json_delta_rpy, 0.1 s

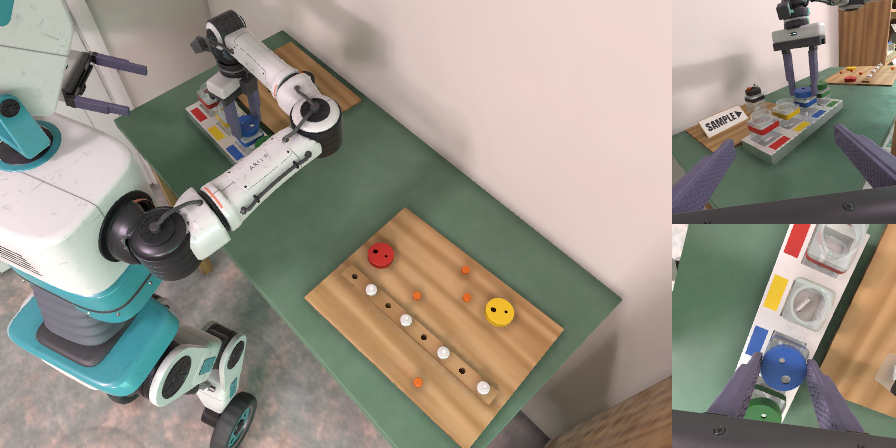R 481 -87 95, 0 0 -100, 98 -19 0, 56. L 444 202 119, 33 -92 -21, -94 -33 0, 128. Base. Camera -199 -640 996, 48 23 -84, 43 -90 0

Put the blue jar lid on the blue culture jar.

{"right": {"position": {"x": -0.5, "y": -0.3, "z": -0.1}, "rotation": {"roll": -0.1, "pitch": 0.1, "yaw": -0.3}, "grip": 0.56}}
